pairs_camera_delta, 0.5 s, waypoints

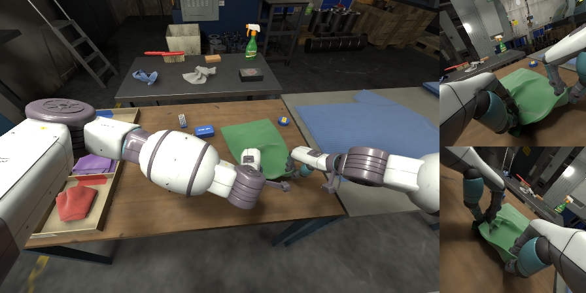R 282 99 644, -4 57 82, -46 -74 50, 0, tips 24 46 154, 32 65 156, 7 61 153. L 137 93 645, 25 45 86, 0 88 -47, 0, tips 19 -49 152, 31 -67 155, 6 -69 154. Base. Head -6 50. Camera 1407, 0 -64 -77

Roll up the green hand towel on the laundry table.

R: position x=+0 y=+0 z=+0 thumb thumb_x=+1 thumb_y=+32 thumb_z=-13 index index_x=-3 index_y=-22 index_z=-9 middle middle_x=+0 middle_y=-7 middle_z=-3 | L: position x=-2 y=+1 z=-5 grip=+16 thumb thumb_x=+3 thumb_y=+9 thumb_z=+1 index index_x=-1 index_y=-9 index_z=+0 middle middle_x=+0 middle_y=-7 middle_z=+0 | base forward=+0 left=+0 turn_left=+0.0
